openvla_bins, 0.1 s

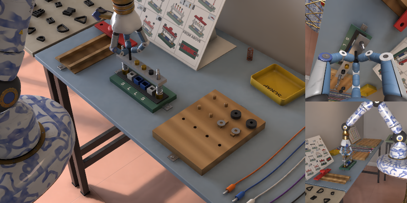R -68 -149 1459, 7 73 68, 75 -49 44, 10, tips 0 -13 131, 11 6 131, -11 6 131. Base. Camera 988, -5 -74 -67

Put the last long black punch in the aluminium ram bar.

128 129 128 128 128 128 0 128 128 128 128 128 128 128 128 128 128 128 128
